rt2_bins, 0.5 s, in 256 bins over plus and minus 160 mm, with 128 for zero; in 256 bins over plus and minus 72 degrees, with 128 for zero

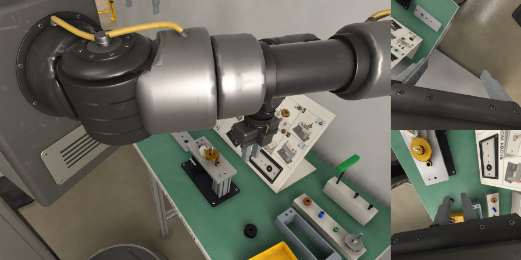R 390 -330 1015, 0 0 -100, 90 -44 0, 22. L 582 188 1256, 0 0 -100, 0 100 0, 110. Base. Camera -92 -473 1554, 61 41 -68, 55 -83 0

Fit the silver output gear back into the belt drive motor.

0 129 37 124 128 128 130 203 128 128 128 128 128 128 0 128 128 128
